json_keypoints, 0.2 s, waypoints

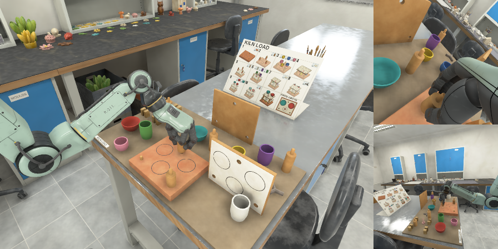R 605 -109 94, 2 -1 -100, 50 -86 2, 24, tips 19 34 148, 31 78 150, 8 77 150, -14 51 67. Base. Camera 215 -606 645, 51 61 -60, 77 -64 0
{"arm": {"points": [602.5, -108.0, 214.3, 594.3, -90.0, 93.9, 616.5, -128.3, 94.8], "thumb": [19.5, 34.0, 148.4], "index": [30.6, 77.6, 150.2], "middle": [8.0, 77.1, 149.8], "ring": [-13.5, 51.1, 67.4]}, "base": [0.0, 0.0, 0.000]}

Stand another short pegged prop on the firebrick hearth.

{"arm": {"points": [602.3, -107.9, 204.2, 598.1, -96.4, 83.9, 612.9, -122.0, 84.6], "thumb": [20.2, 43.9, 145.5], "index": [30.5, 73.3, 148.8], "middle": [7.9, 72.4, 148.0], "ring": [-13.5, 51.1, 67.3]}, "base": [0.1, 0.0, 0.000]}
